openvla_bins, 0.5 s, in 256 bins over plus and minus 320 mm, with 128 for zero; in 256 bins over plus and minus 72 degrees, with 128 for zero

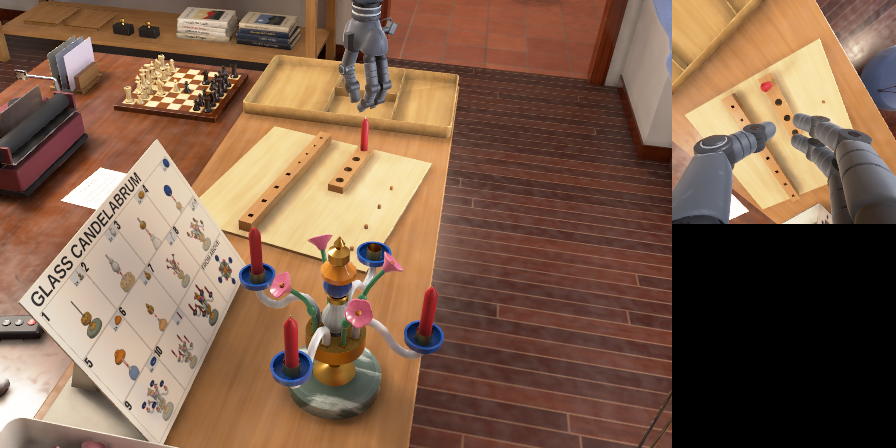R 56 -277 1504, -3 81 58, 59 48 -65, 20, tips 0 -22 177, 15 20 178, -15 21 179. Base. Camera 861, 3 -80 -59

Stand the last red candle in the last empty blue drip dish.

135 125 154 128 128 128 33 128 128 128 128 128 128 128 128 128 128 128 128
